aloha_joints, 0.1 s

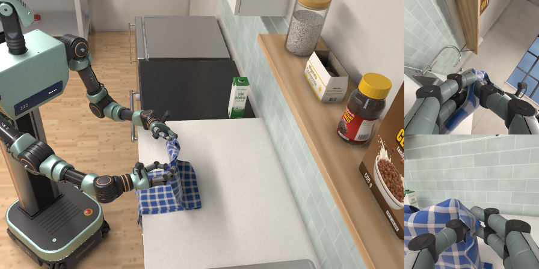R joints 56 -8 46 77 -58 15, 774 50 1135, 46 89 0, 89 -46 0, 0, tips 0 -7 146, 12 6 148, -12 5 147. L joints 10 9 102 99 -23 45, 662 187 1113, 84 -41 34, -53 -64 55, 0, tips 0 7 146, 12 -3 148, -12 -4 146. Torso joints 700. Camera 1348 -702 2194, -38 62 -68, 80 59 9
[0.183, 0.161, 1.775, 1.731, -0.394, 0.792, 0.00, 0.000, 0.007, 0.146, 0.012, -0.003, 0.148, -0.012, -0.004, 0.146, 0.986, -0.141, 0.798, 1.350, -1.012, 0.254, 0.00, 0.000, -0.007, 0.146, 0.012, 0.006, 0.148, -0.012, 0.005, 0.147, 0.700]

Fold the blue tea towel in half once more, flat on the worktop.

[0.175, 0.156, 1.785, 1.720, -0.393, 0.798, 0.00, 0.000, -0.011, 0.136, 0.012, 0.012, 0.140, -0.012, 0.008, 0.140, 0.971, -0.138, 0.826, 1.343, -1.018, 0.268, 0.00, 0.000, 0.011, 0.136, 0.012, -0.010, 0.140, -0.012, -0.010, 0.140, 0.700]
